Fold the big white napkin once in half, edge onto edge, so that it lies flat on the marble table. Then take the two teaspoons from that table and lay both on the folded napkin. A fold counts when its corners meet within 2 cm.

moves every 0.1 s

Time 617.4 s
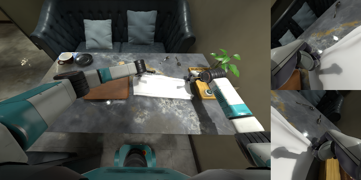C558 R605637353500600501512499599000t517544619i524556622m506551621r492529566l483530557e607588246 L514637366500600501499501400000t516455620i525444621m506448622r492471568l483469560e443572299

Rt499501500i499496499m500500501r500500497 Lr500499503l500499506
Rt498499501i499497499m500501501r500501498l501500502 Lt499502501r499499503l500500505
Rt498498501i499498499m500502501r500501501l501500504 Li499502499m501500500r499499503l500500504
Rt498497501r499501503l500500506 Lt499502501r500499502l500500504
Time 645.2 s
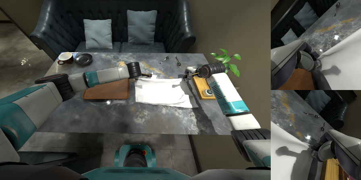C558 R596630354500600500501500600000t516540621i524552620m505551623r492528564l483531556e605589248 L506630353500600500499500400000t517459621i523443622m507446622r492472564l483469557e429572295

R500491499 L500492499501500500500
R500483498501500500500t501512495 L499483499
R500473498503500500500 L499473498502500500500e494489505
R500466497503500500500 L500466498503500500500e494486507
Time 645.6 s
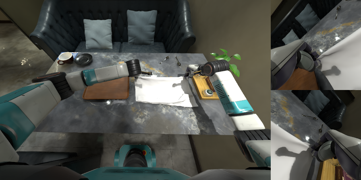C558 R596623353501600502501498600000t516540621i524552620m505551623r492528564l483531556e607587248 L506623352500600502499502400000t517459621i523443621m507446622r492472564l483469557e428570296

R499458498502500500500 L500458499503500500500e495484508
R500452499502500500500 L500452500502500500500e496482509
R500449501503500500500 L500449501502500500500e497480510
R500450502 L500449502502500500500e499479511
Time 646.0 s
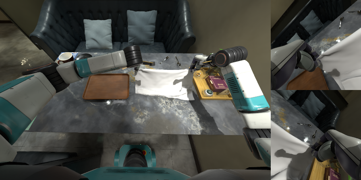C558 R596603353501600506501494600000t516540621i524552620m505551623r492528564l483531556e612583250 L506603352501600506499506400000t517459621i523443621m507446622r492472564l483469557e426563299

R500449504502500500500 L500450504502500500500e500478511
R499449506503500500500 L500450507503500500500
R500450508503500500500 L500450508503500500500
R500450510502500500500 L500451509502500501500
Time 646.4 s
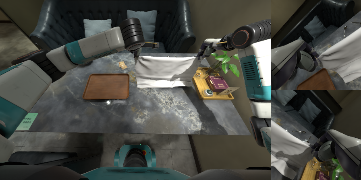C558 R596581356501599510502489599000t516540621i524552620m505551623r492528564l483531556e614576258 L506581355501599510499510401000t517459621i523443621m507446622r492472564l483469557e426553304

R500451513502500500500 L500452513502500501500e506474511
R500453516503499500500 L500452517503500500500e506473510
R500454520503499500500 L500454521503500500500e507474509
R500455524503500500500 L500456523503500500500e510474509
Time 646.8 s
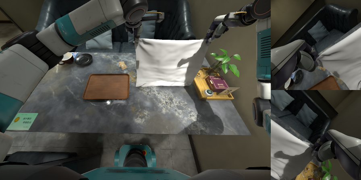C558 R596560363501599514501486599000t516540621i524552620m505551623r492528564l483531556e614567271 L506560363500599514499514401000t517459621i523443621m507446622r492472564l483469557e429542309

R500458528503500500500 L500458527503500500500e510475508
R500461530503500500500 L500461529503500500500
R500466528503500500500 L500466528503500499500
R501472524503500500500 L500472525503500499500
